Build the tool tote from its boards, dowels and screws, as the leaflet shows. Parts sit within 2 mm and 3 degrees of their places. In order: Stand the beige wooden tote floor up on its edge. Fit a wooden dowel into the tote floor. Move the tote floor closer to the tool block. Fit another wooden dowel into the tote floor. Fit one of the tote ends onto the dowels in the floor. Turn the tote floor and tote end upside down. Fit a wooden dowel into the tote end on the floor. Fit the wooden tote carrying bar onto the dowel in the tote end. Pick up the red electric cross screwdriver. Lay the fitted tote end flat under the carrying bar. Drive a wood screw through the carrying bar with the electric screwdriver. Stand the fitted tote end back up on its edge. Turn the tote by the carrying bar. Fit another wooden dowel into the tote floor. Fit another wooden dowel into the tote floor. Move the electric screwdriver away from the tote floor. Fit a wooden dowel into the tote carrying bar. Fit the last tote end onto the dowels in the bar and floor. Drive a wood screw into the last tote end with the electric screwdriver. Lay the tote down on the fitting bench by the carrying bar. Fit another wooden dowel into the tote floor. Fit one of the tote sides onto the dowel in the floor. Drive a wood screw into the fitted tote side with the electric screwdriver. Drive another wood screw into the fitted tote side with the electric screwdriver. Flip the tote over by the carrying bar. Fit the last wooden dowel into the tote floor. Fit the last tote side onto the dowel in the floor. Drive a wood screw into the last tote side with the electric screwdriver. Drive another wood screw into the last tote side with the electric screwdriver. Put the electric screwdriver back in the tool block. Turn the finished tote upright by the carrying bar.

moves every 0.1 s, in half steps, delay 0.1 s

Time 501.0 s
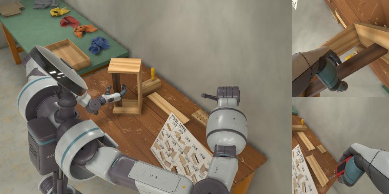C541 R592745501500600500549500587034t507530651i529581654m507588654e551707368 L447824648508500600400500508072t521488653i530396655m506396655e333744617

Lt500495500i500505500m500505500
Lt500495500i500505500m500505500
Lt500496500i500505500m500505500
Lt500496500i500505500m500505500
Li500505500m500505500
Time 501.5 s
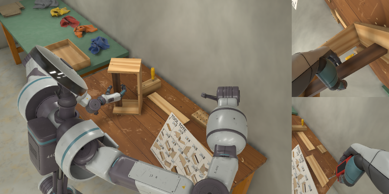C541 R592745501500600500549500587034t507530651i529581654m507588654e551707368 L447824648508500600400500508060t522483653i530402655m506402655e333744617

Lt500496500i500505500m500505500
Lt500496500i500505500m500505500
Lt500496500i501500500m500501500
Lt500496500i500499500m500499500
Lt500496500
Lt500496500
